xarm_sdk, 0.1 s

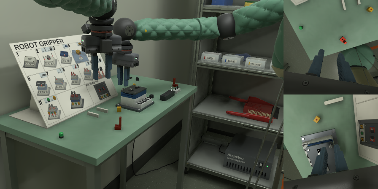R 678 273 900, 0 0 -100, 92 39 0, 16. L 516 466 993, 0 0 -100, -16 -99 0, 30. Base. Camera -243 906 1224, 74 -59 -32, -61 -79 4
right.set_servo_cartesian([678.2, 273.2, 899.6, 179.9, 0.0, 112.9])
right.set_gripper_position(125)
left.set_servo_cartesian([516.1, 465.8, 992.8, 180.0, -0.1, -9.5])
left.set_gripper_position(230)
base.move(0.0, 0.0, 0.0)

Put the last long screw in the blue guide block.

right.set_servo_cartesian([678.5, 270.4, 902.0, 179.9, 0.0, 112.9])
left.set_servo_cartesian([516.3, 465.9, 992.7, 180.0, -0.1, -9.5])
